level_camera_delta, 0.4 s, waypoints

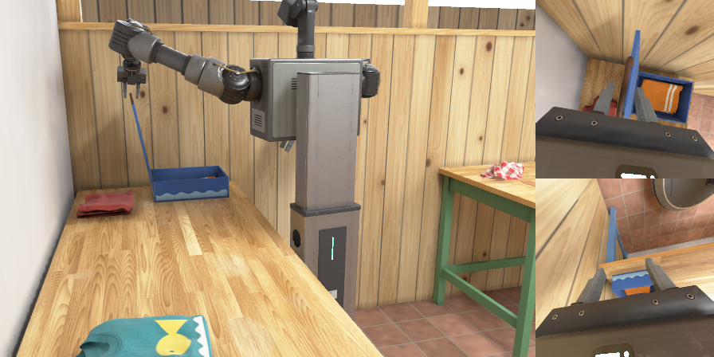R 81 404 2246, -41 91 -7, 25 4 -97, 70. L -561 154 2065, -20 86 46, 96 9 25, 36. Base. Camera 590, 0 24 97, 100 0 0

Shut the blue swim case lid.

R500501500500500500499 L500500500500501501491 B500500499
